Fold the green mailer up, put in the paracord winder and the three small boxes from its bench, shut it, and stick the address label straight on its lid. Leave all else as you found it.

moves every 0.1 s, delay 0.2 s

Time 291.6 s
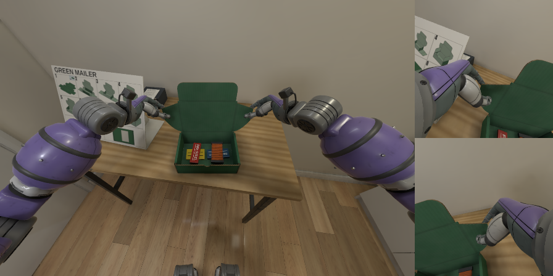C550 R539582351433567531542500591015t515524624i515566626m506543574r490540566e608568257 L461583351567567531542500409015t515474625i515432626m506456574r490460566e399578254 E500550

Rt500504500i500496500 Li500505500
Rt500504500i501495500 Lt499496500i500506500
Rt500504500i501495500 Lt500495500i501506500
Rt499504500i500495500 Lt500495500i501506500
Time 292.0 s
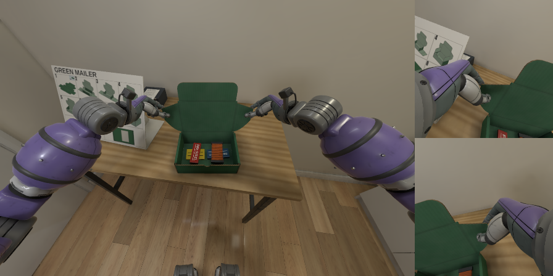C550 R539582351433567531542500591009t515529624i516561625m506543574r490540566e608568257 L461583351567567531542500409007t515469625i515438626m506456574r490460566e399578254 E500550

Rt499504500i500495500 Lt500495500i501506500
Rt500504500i501495500 Lt500495500i501506500
Rt500504500i500495499 Lt500495500
Rt500504500i500497499 Lt500496498i500506498
